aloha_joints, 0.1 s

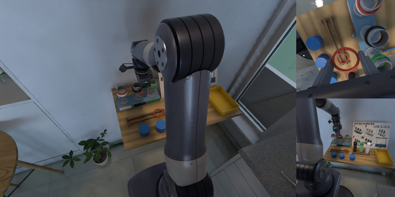R joints -1 29 87 0 65 91, 499 7 192, 0 0 -100, 100 -1 0, 57. Torso joints 547. Base. Head -17 50. Camera 14 131 719, 62 -19 -76, -30 -95 0
[-0.014, 0.501, 1.511, 0.001, 1.131, 1.596, 0.52, 0.547, 0.000, 0.000, 0.000, -0.301, 0.868]

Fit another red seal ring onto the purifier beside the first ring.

[-0.022, 0.594, 1.351, 0.002, 1.197, 1.604, 0.49, 0.547, 0.000, 0.000, 0.000, -0.302, 0.868]
